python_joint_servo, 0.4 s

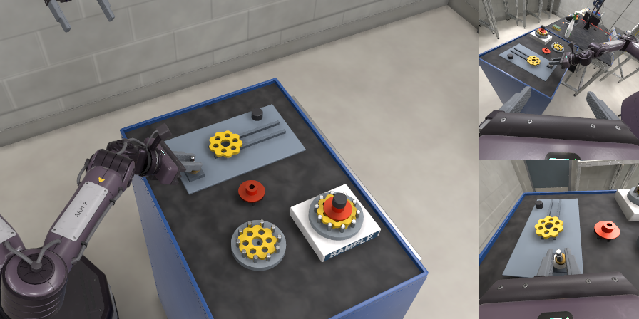R joints 73 64 -92 123 -25 -43 -77, 557 -153 51, 78 21 -59, 26 -97 0, 21. L joints 23 85 5 129 -56 37 -81, 410 162 269, 24 -81 -54, -87 -43 26, 110. Torso joints 774. Base. Camera 375 -960 1055, 22 60 -77, 94 -34 1
right.servo_j([1.281, 1.124, -1.604, 2.146, -0.429, -0.749, -1.340])
right.gripper.move(0.021)
left.servo_j([0.402, 1.482, 0.079, 2.256, -0.975, 0.653, -1.410])
left.gripper.move(0.110)
torso.move(0.774)
base.move(0.000, 0.000, 0.000)

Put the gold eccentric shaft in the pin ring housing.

right.servo_j([1.284, 1.125, -1.599, 2.149, -0.441, -0.748, -1.332])
right.gripper.move(0.000)
left.servo_j([0.401, 1.481, 0.081, 2.256, -0.977, 0.653, -1.411])
